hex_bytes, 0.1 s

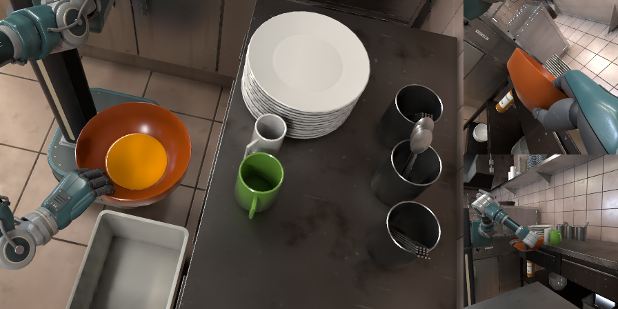R -203 992 412, 43 79 43, 43 -60 67, 0, tips 16 45 123, 20 58 124, 5 58 124, -12 57 121, -28 64 109. Camera 1485, 7 89 45, 100 -8 0

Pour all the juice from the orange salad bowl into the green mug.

74886173281E7D6845FFF800800800800800800800800800800800800800800800
